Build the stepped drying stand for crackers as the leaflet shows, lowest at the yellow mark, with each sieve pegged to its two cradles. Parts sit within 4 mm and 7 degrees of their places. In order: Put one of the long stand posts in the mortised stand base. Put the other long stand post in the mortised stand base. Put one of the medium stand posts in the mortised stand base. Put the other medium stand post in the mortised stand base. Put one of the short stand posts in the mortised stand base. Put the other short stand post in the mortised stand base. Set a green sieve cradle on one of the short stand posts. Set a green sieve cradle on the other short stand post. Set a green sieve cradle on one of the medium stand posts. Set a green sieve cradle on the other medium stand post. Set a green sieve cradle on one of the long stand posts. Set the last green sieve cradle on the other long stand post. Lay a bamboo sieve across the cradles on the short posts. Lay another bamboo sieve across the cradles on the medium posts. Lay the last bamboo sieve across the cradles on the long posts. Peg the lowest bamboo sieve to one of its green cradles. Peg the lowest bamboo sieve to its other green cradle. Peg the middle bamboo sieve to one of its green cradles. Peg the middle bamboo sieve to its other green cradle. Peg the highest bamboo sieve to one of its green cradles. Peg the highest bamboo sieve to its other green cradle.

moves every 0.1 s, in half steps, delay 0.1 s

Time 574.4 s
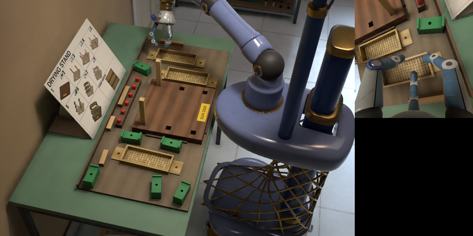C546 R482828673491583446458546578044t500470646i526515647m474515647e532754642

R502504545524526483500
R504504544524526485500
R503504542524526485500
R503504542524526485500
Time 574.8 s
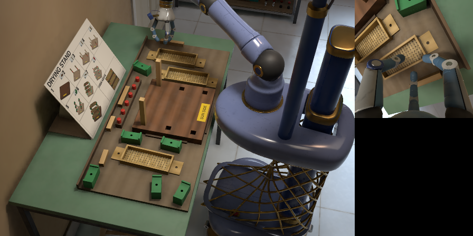C546 R483830683493593463480535591044t500470646i526515647m474515647e530753640

R503504542524528488500
R504506544525528490500
R504508544526528491500
R502510540524528493500
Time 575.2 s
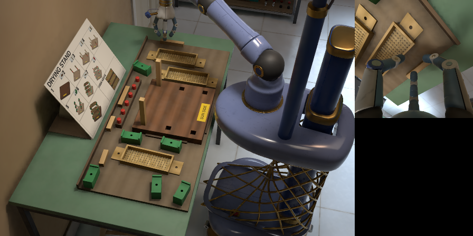C546 R484831694497598481503519598044t500470646i526515647m474515647e528752638

R503516535523526494500
R502522528521522495500
R500514514513512498500
hold
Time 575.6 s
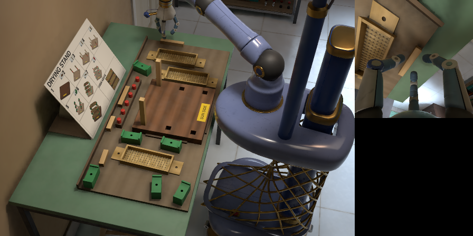C546 R485835702500600497523502597044t500470646i526515647m474515647e526751636

R498500501
hold
hold
hold
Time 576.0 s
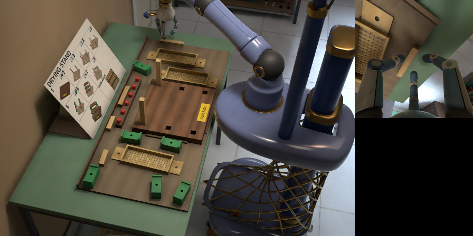C546 R485835703500600500525500597044t500470646i526515647m474515647e526751636

hold
R503518500
R503534500502500499500
R501538502
R500534500t500502500i497499500m503499500
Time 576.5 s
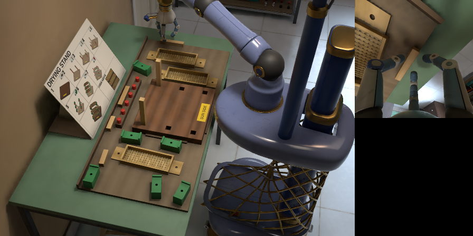C546 R485840703501600500525500597044t500470646i526515647m474515647e525752636

R500526500t500508500i492496500m507496500
R500518500t500512500i489494500m511494500
R500510500t500512500i489494500m511494500
Rt500509500i491494500m510494500
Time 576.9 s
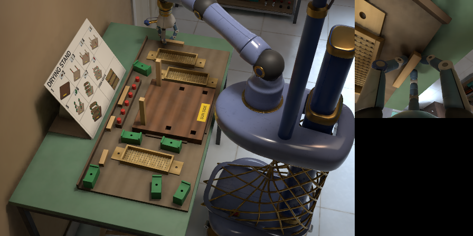C546 R485846703501600500525500597027t500478647i518511647m482511647e525756637

Rt500505497i495495496m505496496
Rt500511493i489490491m510491491
Rt500517490i485487487m514488488
Ri489489492m510489492
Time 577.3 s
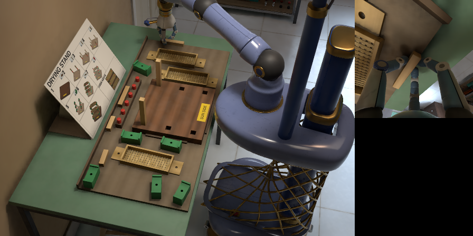C546 R485846703501600500525499597017t500478647i510509644m490509644e525756637

Rt500520490i494489495m506489495
Rt500518492i497488497m504488497
Ri497487497m503487497
hold
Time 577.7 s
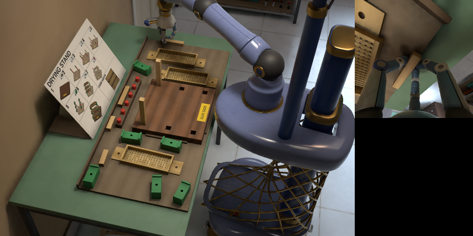C546 R485846703501600500525499597013t500478646i507509643m493509643e525756637

R500496500t500519491i498486495m502487495
R502472499498498501500
R500444497494494502500i499486496m501487496
R501420492485486503500
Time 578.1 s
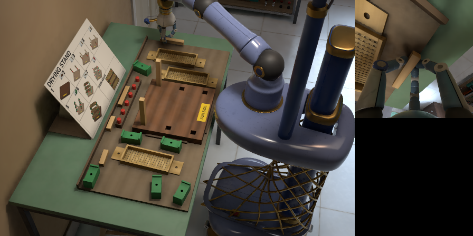C546 R485842703500600499523501597013t500478647i507508643m492508643e525754637

R501408484478476503500t500520490i500486496m500486496
R502408469475472506500
R504414453474472509500i502486497m499486497
R504424436474474511500
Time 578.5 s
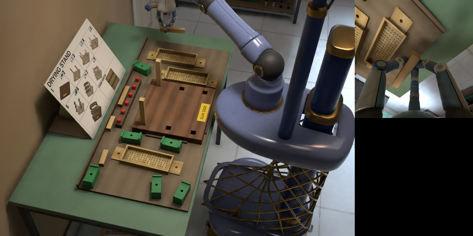C546 R485822697497599484506516599013t500477647i507507643m492507643e529751639

R504438423474474511500
R503452414474472511500
R502462406472472512500
R502472403473474514500
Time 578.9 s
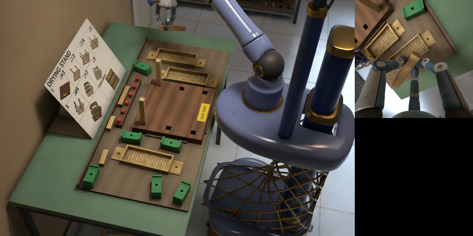C546 R485810680493593465484534593013t500477647i507507643m492507643e533737635

R504480402474474516500
R503486400476476517500t500522489
R503490400474476519500
R503492400474476519500
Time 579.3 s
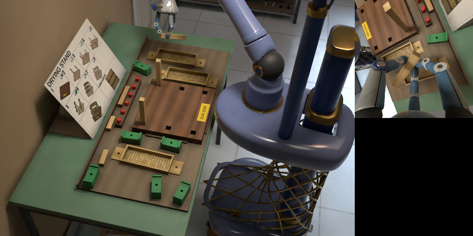C546 R485805658490585448462545581013t500477647i507507643m492507644e537725629

R504492402475478520500
R503492400476478522500
R503492400475478523500
R503492400476480525500e508482484
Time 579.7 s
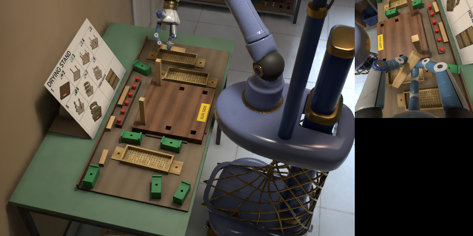C546 R486803635487572432442550564013t500477647i507507643m492507644e541718625

R504492402476482525500
R503492400477482526500
R503492400477482526500
R503492400477484526500
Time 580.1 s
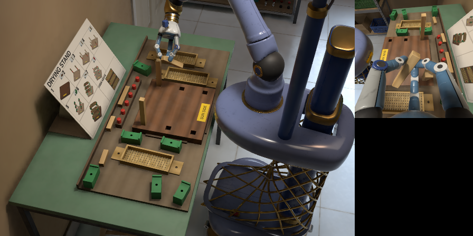C546 R486801613485557419425546547013t500477647i508507643m492507644e543714622

R503492400476486529500
R503496400476488529500
R503500400476488529500
R503506400478490531500
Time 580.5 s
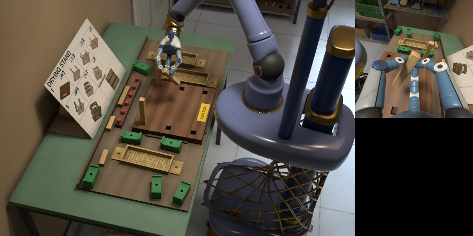C546 R486799591483539410412535531013t500477647i508507643m492507644e544713621

R504516402478492531500
R503532407478494531500
R501546416479494529500
R503560434481496528500
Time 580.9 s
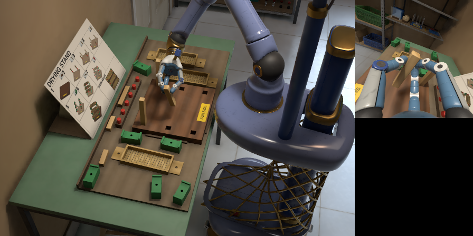C546 R486804570482520404404517521013t500477647i508507643m492507644e540719625

R502566454482498527500
R501558477488498521500
R500544490492500513500
R502524496
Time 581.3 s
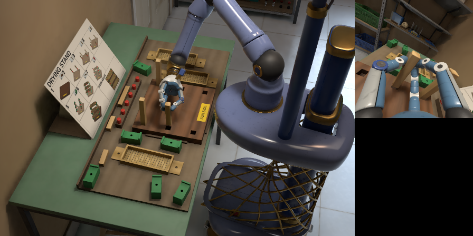C546 R486816561482505402402502518013t500477647i508507643m492507644e532738635

R500508500
hold
hold
hold
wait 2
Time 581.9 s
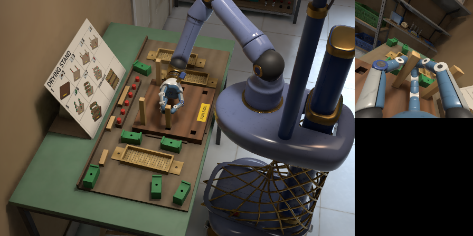C546 R486818561482504402402501518013t500477647i508507644m492507644e531742636

R499500498498502501500
R500500497497504502500
R500504497497504502500
R500508500
R500510500
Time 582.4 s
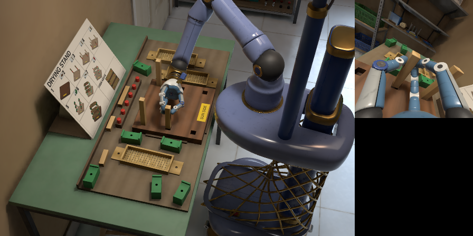C546 R486819560480502402402500520013t500477647i508507644m492507644e531743637

R500510500
R500510500
R500510500
R500510500
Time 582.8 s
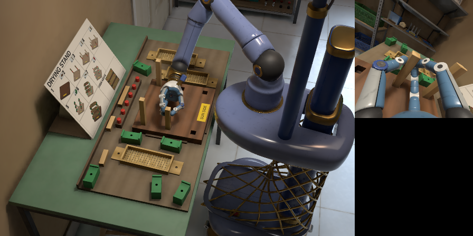C546 R486821561479502402402500521013t500477647i508507644m492507644e531746638

R500510500
R500510500
R500512500
R500512500
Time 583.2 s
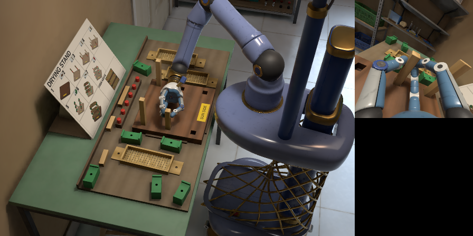C546 R486823561479502402402500521014t500477647i508507644m492507644e530748638

R500510500
R500508500
hold
hold
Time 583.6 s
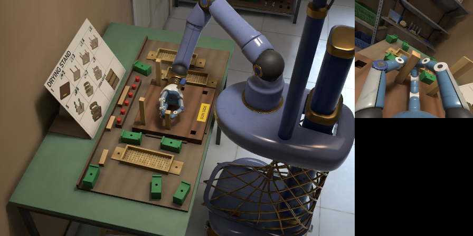C546 R486825560479502402402500521014t500477647i508507644m492507644e529750639

hold
R500500500t500512496i499496499m501496499
Rt500501500i499500500m500500501
Rt500499500i501500500m499500500
Rt500498500i502500500m498500500
Rt500498500i503500500m497500500
Rt500498499i503501500m496501500
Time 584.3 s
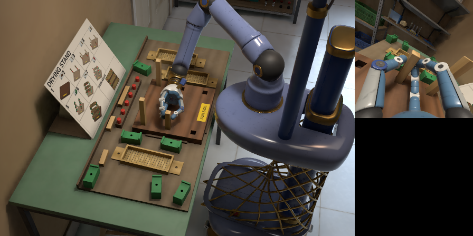C546 R486825560479502402402500521017t500474648i509508644m491508644e530750639

Rt500493499i513506501m487506501
Rt500493499i514506502m486506502
Rt500496500i512505502m488505502
R501498504t500501500i507503502m493503502
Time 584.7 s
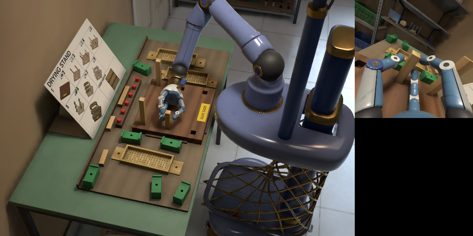C546 R486825560479502402402500521038t500467647i520513645m480513645e530750639

R505488521513500498500t500503500
R508476539525500494500
R507464541530496491500i501500500m499500500
R502456540531492488500t500498500i503501500m497501500
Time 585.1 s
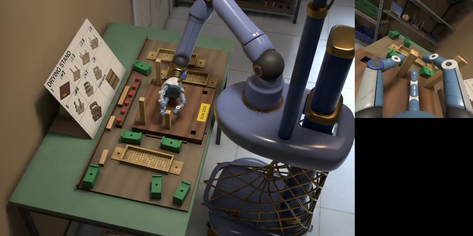C546 R487822566480515403402501521043t500470647i525515647m475515647e532741637

R495456541531492485500t500492500i508504500m492504500
R489460540531492485500t500487500i512507500m488507500
R481468543531490485500t500484500i515508500m485509500
R472476544531492485500t500483500i516509500m484509500
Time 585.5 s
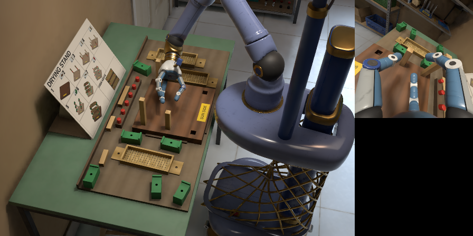C546 R486814576488540409402507516062t500460647i533520647m466519647e536721625

R464486543531494485500t500482500i517509500m484509500
R460492541531492485500t500482500i517510500m483509500
R458500537532492487500t500482500i517510500m483510500
R455508534535494487500t500484500i516509500m484510500
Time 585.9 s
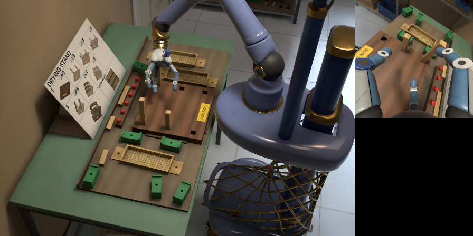C546 R479812586499561421402515513107t500438647i553531647m447530647e534716616

R453512531535496487500t500486500i515508499m485509499
R452516529532496487500
R454520528532496487500t500492499
R452522526534496488500t500496499i501501500
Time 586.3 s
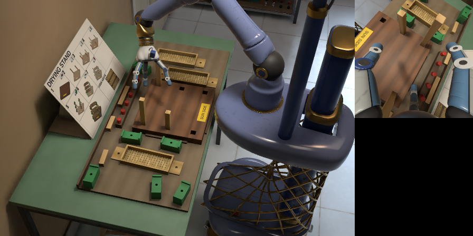C546 R469815594509578438403522513142t500421647i570540646m430541646e527718609

R453524524535496490500t500498500
R453526524536496489500
R456530524536496489500
R457534523535496490500
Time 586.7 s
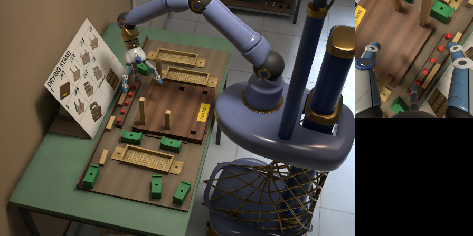C546 R459820600519590461405527517142t500418647i571541646m429541646e517724603

R461538521535496490500
R466542517535496490500
R476542512530496494500
R486540508524496495500
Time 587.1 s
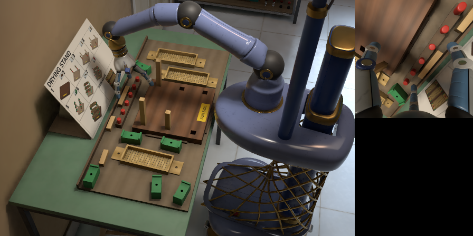C546 R451828605527595485407530521142t500418647i571541646m429541646e507735595

R495526503513498498500
hold
hold
R500500500
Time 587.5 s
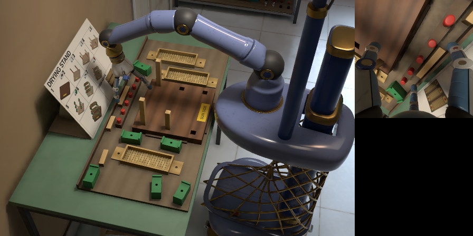C546 R450832606528596493407529523142t500418647i571541646m429541646e504739592

hold
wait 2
R499518498502500499500
R497534500
R497538500
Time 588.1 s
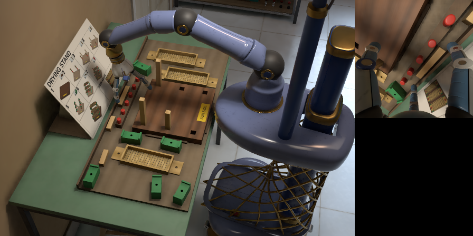C546 R450834606529596493407530523142t500418647i571541646m429541646e504740591

R500534500500500500500
R502526499
R500518500
R500508500
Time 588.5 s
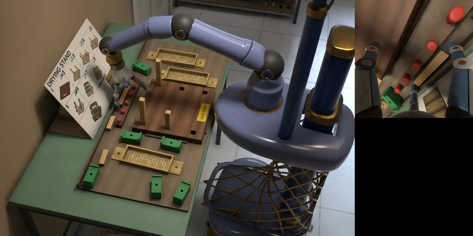C546 R450842606529595493407530523142t500418647i571541646m429541646e502744592

hold
R500500500
Rt500503500i497499500m503498500
Rt500508500i492496500m508495500
Rt500511500i490494500m511494500
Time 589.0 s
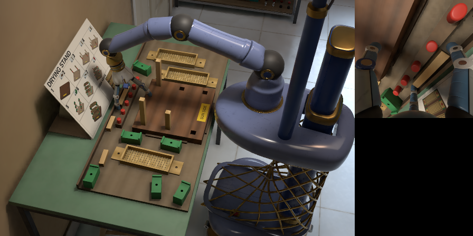C546 R450843606529595493407530523142t500420647i569540647m431540647e502745592

Rt500510500i490494500m510494500
Rt500508499i501501500m499501500
Rt500506500
Rt500505500
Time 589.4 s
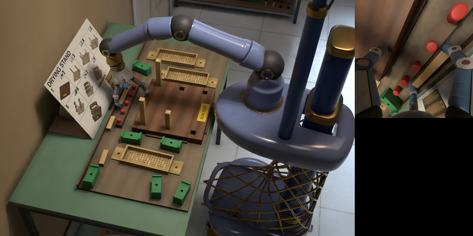C546 R450843606529595493407530523128t500433647i565536646m435536646e502745592

Rt500501501i497499501m503499501
Rt500497501i492495502m509495502
Rt500496499i498499500m502499500
Rt500500499i501501500m500501500
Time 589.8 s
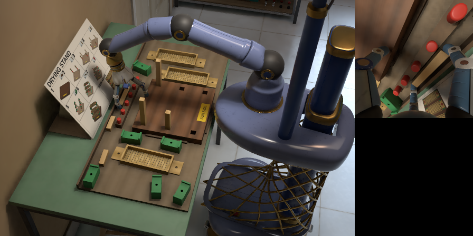C546 R450843606529595493407530523126t500433648i564536647m436536647e502745592

Rm499502500
Ri500501500
Rt500501500
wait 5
Rt500498500i495498501m504498501
Rt500503501i490494502m510495502
Rt500508501i485491503m515491503
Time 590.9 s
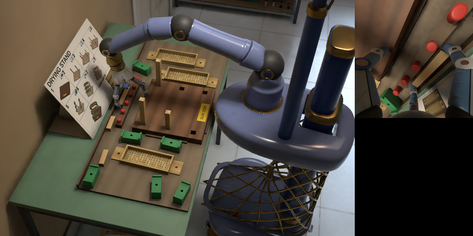C546 R450843606529595493407530523127t500434647i565537647m435537647e502745592

Rt500508501i485492503m515492503
Rt500505501i486495503
hold
hold
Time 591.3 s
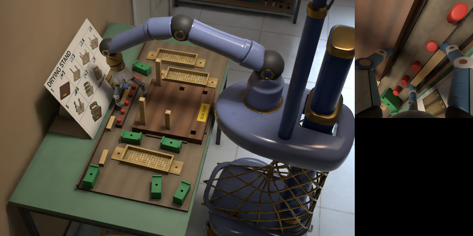C546 R450843606529595493407530523117t500442648i563531648m437531648e502745592

Ri486497502
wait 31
R500496500
R500476500
R500450500
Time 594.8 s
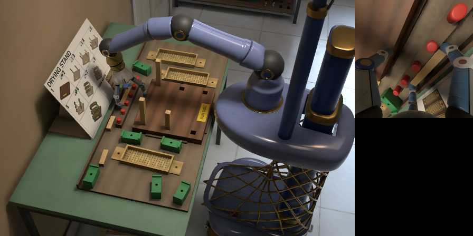C546 R450843606529595493407530523116t500442648i563531648m437531648e502745592

R502426499
R503408500
R503400500
R506398498
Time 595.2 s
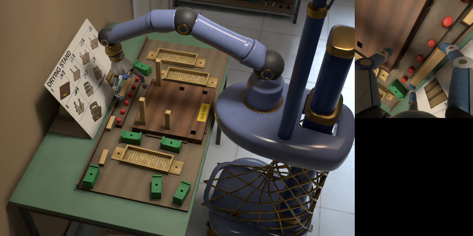C546 R450827606529596494407529523116t500442648i563531648m437531648e505737591

R513400494
R525406490
R548434481
R570468470
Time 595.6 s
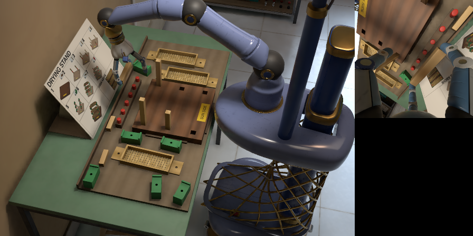C546 R452806605528596494407529523116t500442648i563531648m437531648e512726589

R577510467
R576546468
R571564469
R567568470
